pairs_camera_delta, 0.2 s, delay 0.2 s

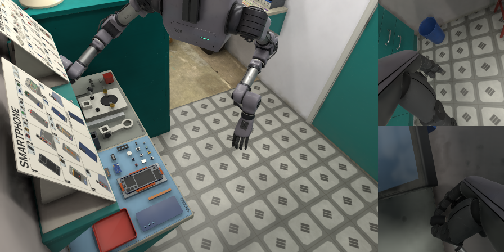R -741 -136 1386, -46 44 77, -44 64 -63, 6, tips 14 32 124, 22 60 125, 5 45 62, -12 43 56, -28 40 51. L 264 53 1376, 19 46 87, 50 -81 32, 96, tips 15 12 123, 26 -105 124, 5 -106 125, -16 -106 122, -40 -102 103. Base. Camera 1857, 5 -68 -73

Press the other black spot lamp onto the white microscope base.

R: position x=-11 y=-17 z=-2 rotation rx=+12.3 ry=-13.2 rz=+0.2 grip=-6 thumb thumb_x=+3 thumb_y=+13 thumb_z=-4 index index_x=-1 index_y=-13 index_z=-4 middle middle_x=+0 middle_y=+0 middle_z=+0 ring ring_x=+0 ring_y=+0 ring_z=+0 little little_x=+0 little_y=+0 little_z=+0 | L: position x=+0 y=+0 z=+0 | base forward=+0 left=+0 turn_left=+0.0
